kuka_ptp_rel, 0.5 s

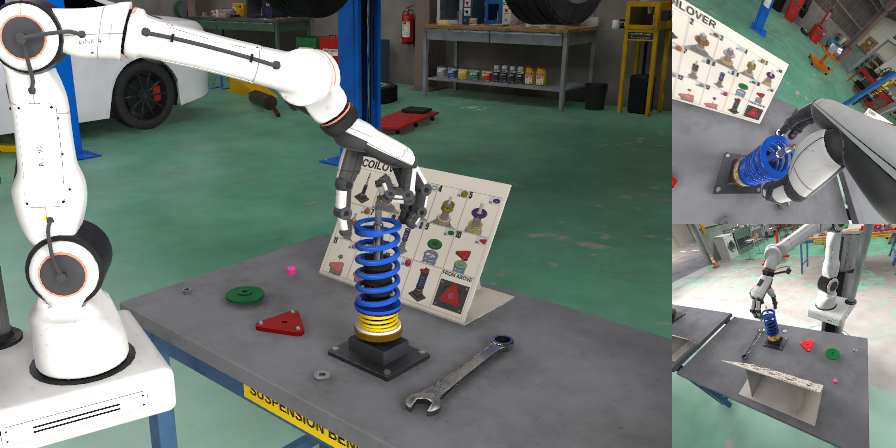R joints 21 -8 114 2 46 -37, 559 -138 989, -1 -1 -100, 100 -9 -1, 100, tips 21 6 177, 33 128 178, 9 127 178, -14 57 94, -30 55 84. Torso joints 380. Camera -114 -1214 1391, 46 83 -31, 87 -49 -2

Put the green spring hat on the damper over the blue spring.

PTP_REL {A1 -8.48, A2 -6.63, A3 0.59, A4 -11.88, A5 4.91, A6 16.73}
GRIP(100.7)
